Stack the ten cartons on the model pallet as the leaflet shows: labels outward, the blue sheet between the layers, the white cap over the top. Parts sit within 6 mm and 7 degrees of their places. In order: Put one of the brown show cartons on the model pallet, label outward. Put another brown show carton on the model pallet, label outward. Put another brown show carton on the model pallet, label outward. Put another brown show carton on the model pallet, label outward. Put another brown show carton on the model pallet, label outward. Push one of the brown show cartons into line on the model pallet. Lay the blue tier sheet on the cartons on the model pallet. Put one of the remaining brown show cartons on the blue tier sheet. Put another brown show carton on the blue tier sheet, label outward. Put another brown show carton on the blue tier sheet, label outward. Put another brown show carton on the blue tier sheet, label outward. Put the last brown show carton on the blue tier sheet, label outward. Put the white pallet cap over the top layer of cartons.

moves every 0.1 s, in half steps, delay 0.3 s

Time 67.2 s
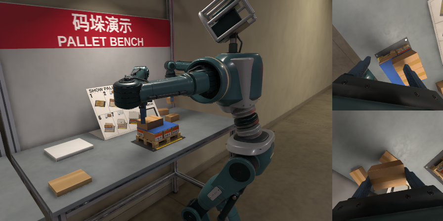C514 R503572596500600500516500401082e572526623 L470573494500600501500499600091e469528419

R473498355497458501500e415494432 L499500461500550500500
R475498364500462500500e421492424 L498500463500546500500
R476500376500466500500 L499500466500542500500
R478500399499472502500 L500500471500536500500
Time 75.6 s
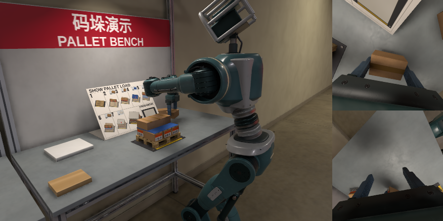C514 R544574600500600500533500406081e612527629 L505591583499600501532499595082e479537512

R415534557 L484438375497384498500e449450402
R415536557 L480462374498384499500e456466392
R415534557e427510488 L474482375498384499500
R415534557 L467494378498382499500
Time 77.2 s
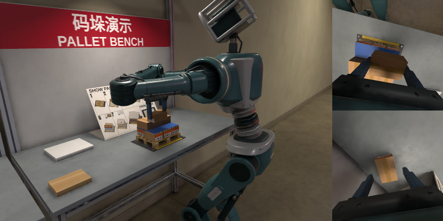C514 R487593637500600500533500406081e558534614 L486572501499600500429500429082e463527431

R500504500 L500514500
R502510501 L501532498
R502520501 L501544498501500498500
R502526501500498500496 L501546498
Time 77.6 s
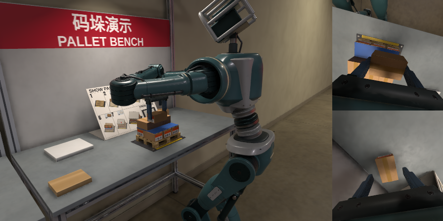C514 R487593637500600500533500406072e558534614 L486572502499600500430500429082e463528431

R500532500 L499540502
R499532502 L495528504
R500528500 L494516506
R500522500502500501495 L497508505
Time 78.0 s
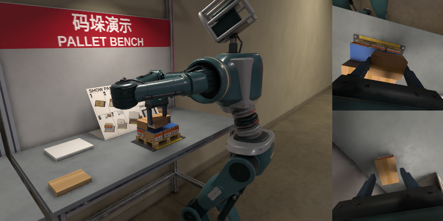C514 R487596637500600500533500406067e558536614 L486580501500600500430500429082e463531429

R498518499
R500512500
hold
L500500500
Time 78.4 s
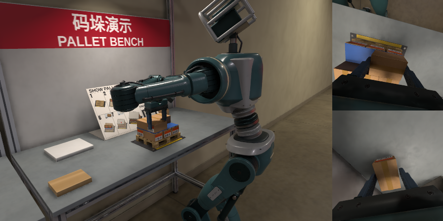C514 R487603637500600500534500406062e558539613 L485584502500600500430500429082e463533430

R500500500500500500488 L500500500500500500514
L500500500500500500509
hold
hold
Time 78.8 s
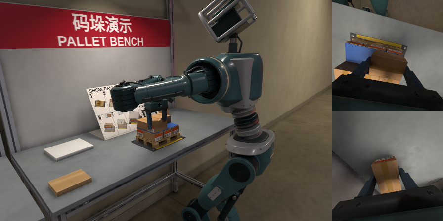C514 R487604637500600500534500406058e558540613 L485584502500600500430500429083e463533430

R500500500500500500494
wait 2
R504492491e511488509 L498482499
R508480477500498500500 L498460499
R516460453500496500500 L498446496500506500500
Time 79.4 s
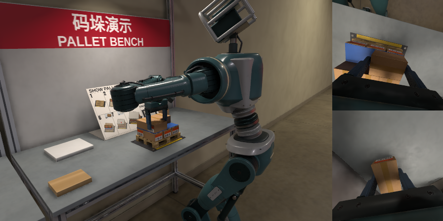C514 R487604637500600500534500406054e558540613 L485584502500600500430500429091e463533430

R524446430498492499500 L496448492500512500500
R531430405498490499500 L490466486500522500500
R535424384498488499500 L489486481500530500500
R538420369498486499500 L486498474500538500500
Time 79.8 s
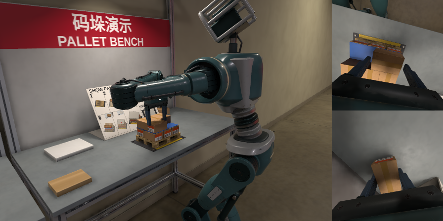C514 R489600632500600501535501406054e562537616 L485578502500600500429500430091e463530430

R537420364498486499500e507466507 L484500470499546502500
R532426361498484499500 L482500469499550502500e519490460
R529434357498484499500 L480500468500550500500
R525452356498484499500 L480500468500550500500
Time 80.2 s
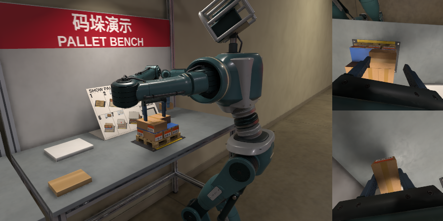C514 R497583607499600500544501410054e571530622 L482573497500600501414500449091e466528423

R522470354498486499500 L480502468500550500500
R517484353498486499500 L480500468500550500500
R513492353500484500500 L480500468500550500500
R507498354500484500500 L480500468499550502500
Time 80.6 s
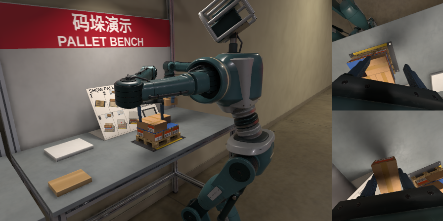C514 R502572581499600500552501415054e566526620 L479573491500600500402500479091e470527417

R502500355498484499500 L479500470499550502500
R496500361498486499500 L479500470500550500500
R493500369500486500500 L481500471500548500500
R492500387499488502500e444492418 L485500476500540500500
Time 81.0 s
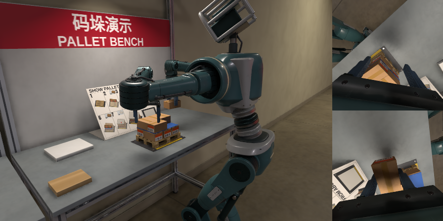C514 R505570551500600501561501421054e551526609 L475573485500600500401500515091e475526410

R493502412499492502500e460494433 L489500481500532500500
R495506442499494502500e476498456 L492500487500522500500
R498512463e485504471 L496500492499514502500
R499510483e493504486 L498500496
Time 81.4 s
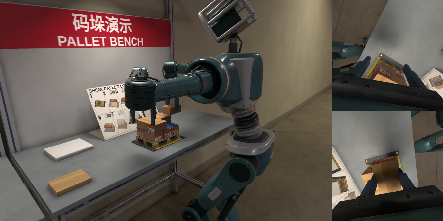C514 R504570524500600501569500427054e536525591 L471573479500600500411500546091e480525405

R499504494e498502496
R500500500498500499500
hold
R500502500
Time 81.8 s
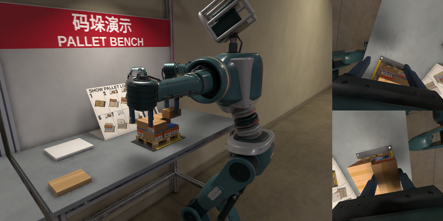C514 R503572515499600500571501429054e533525584 L470573477500600500417500556091e482525403

R500516500500498500500
R502532501
R502544501
R502548501
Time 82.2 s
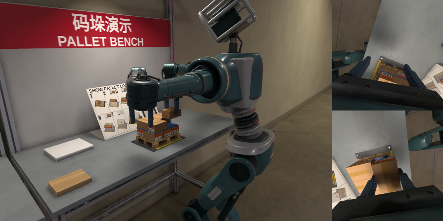C514 R503572515500600500571500429054e533526584 L470573477500600500417500556091e482525403

R499540497
R498528496
R496516495
hold
